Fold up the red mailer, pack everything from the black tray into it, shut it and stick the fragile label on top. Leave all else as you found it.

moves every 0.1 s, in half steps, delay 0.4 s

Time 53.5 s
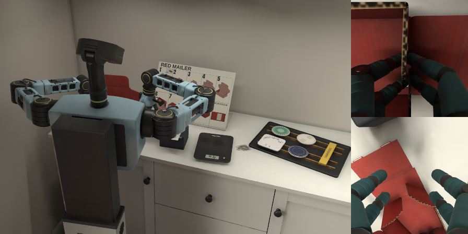C531 R463741645490599497449492414060t519462631i519538631m481538631r481462631e529689602 L388761672501600502402500518000t519501628i519488627m481494630r481506630e331692619

R479528472505464491500
R485546478503476495500
R490564485
R493570496
R488556514
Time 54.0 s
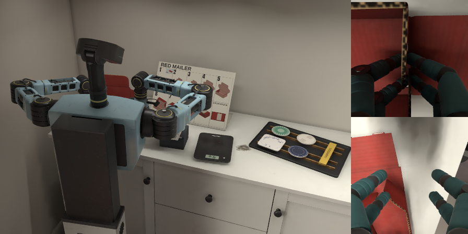C531 R459741638498600501476500403060t519462631i519538631m481538631r481462631e527686604 L388761672501600502402500518000t519501628i519488627m481494630r481506630e331692619

R481534533
R472516544
R466506550
R459502548
R451500541e448494523
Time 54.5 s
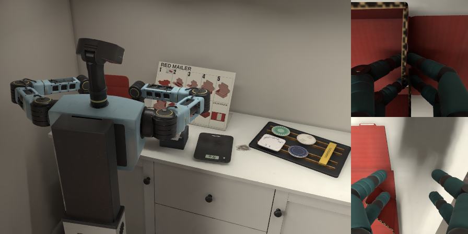C531 R457753636500600501486501401060t519462631i519538631m481538631r481462631e525691605 L388761672501600502402500518000t519501628i519488627m481494630r481506630e331692619

R444500528
R442500517
R442500504
R449498496
R465498493
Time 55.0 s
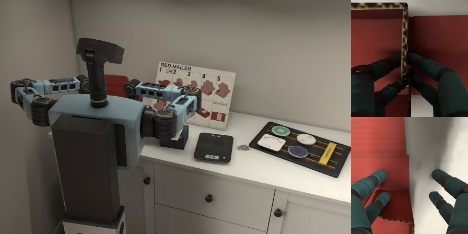C531 R449754645500600501486501401060t519462631i519538631m481538631r481462631e516692609 L388761672501600502402500518000t519501628i519488627m481494630r481506630e331692619

hold
R492500498
hold
hold
hold
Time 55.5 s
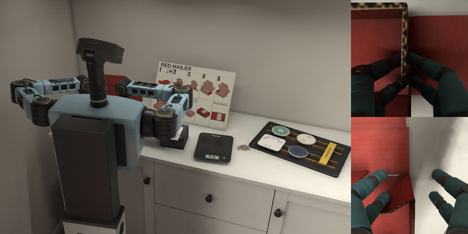C531 R440754646500600502486502401060t519462631i519538631m481538631r481462631e507692613 L388761672501600502402500518000t519501628i519488627m481494630r481506630e331692619

hold
Rt500505500i500495500m500495500
hold
Rt500505500i500495500
Rt500505500i500495500m500495500
Rt500505500i500495500m500495500
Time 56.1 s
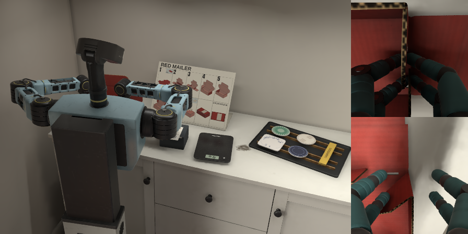C531 R439754646500600502486502401060t519462631i519538631m481538631r481462631e506692613 L388761672501600502402500518000t519501628i519488627m481494630r481506630e331692619

Rt500505500i500495500m500495500
Rt500505500i500495500m500494500
Rt500505500i500495500m500494500
Rt500505500i500494500m500494500
Rt500505500i500494500m500494500
